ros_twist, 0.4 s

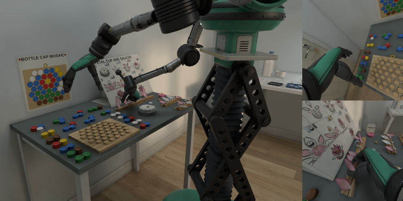R 401 -418 47, 45 -42 -79, -68 -73 0, 13, tips 15 26 125, 15 64 125, 6 44 71, -10 41 63, -22 40 57. L 550 15 246, 0 0 -100, -100 0 0, 96, tips 15 12 123, 21 -106 124, 4 -106 125, -13 -107 122, -28 -104 102. Base. Camera 392 851 476, -11 -94 -32, -99 11 1

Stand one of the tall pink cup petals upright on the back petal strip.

right_twist: {linear: {x: 0.001, y: 0.000, z: -0.005}, angular: {x: -0.01, y: 0.01, z: 0.00}}
right_gripper: {position: 0.000}
right_thumb: {thumb_x: 0.000, thumb_y: 0.000, thumb_z: 0.000}
right_index: {index_x: 0.000, index_y: 0.000, index_z: 0.000}
right_middle: {middle_x: 0.000, middle_y: 0.000, middle_z: 0.000}
right_ring: {ring_x: 0.000, ring_y: 0.000, ring_z: 0.000}
right_little: {little_x: 0.000, little_y: 0.000, little_z: 0.000}
left_twist: {linear: {x: 0.000, y: 0.000, z: 0.000}, angular: {x: 0.00, y: 0.00, z: 0.00}}
left_gripper: {position: 0.096}
left_thumb: {thumb_x: 0.000, thumb_y: 0.000, thumb_z: 0.000}
left_index: {index_x: 0.000, index_y: 0.000, index_z: 0.000}
left_middle: {middle_x: 0.000, middle_y: 0.000, middle_z: 0.000}
left_ring: {ring_x: 0.000, ring_y: 0.000, ring_z: 0.000}
left_little: {little_x: 0.000, little_y: 0.000, little_z: 0.000}
cmd_vel: {linear: {x: 0.000, y: 0.000}, angular: {z: 0.000}}
